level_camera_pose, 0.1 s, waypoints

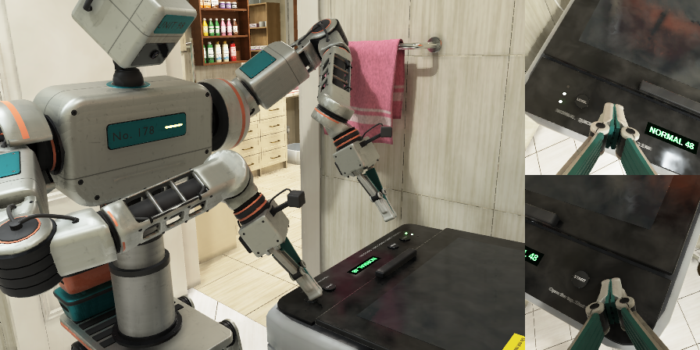R 74 443 771, 56 83 -9, -16 0 -99, 0. L 271 385 996, 44 85 -29, -55 0 -84, 0. Camera 1325, -1 27 96, 100 4 0
R519611443556583491484500401000 L568596499544585471445500416000

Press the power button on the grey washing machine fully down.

R519611443555583491484500401000
